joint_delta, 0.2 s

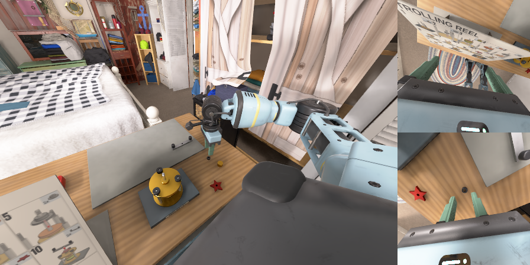R joints 98 68 -75 111 -97 90 -23, 458 -367 70, 0 0 -100, 91 -42 0, 36. L joints 4 137 40 105 133 -86 40, 436 283 338, 0 0 -100, 0 -100 0, 110. Torso joints 407. Base. Head -42 39. Camera 177 -57 503, 58 -52 -63, -66 -75 0

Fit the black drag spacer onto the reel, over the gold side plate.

R495502469493482466386500 B500500500
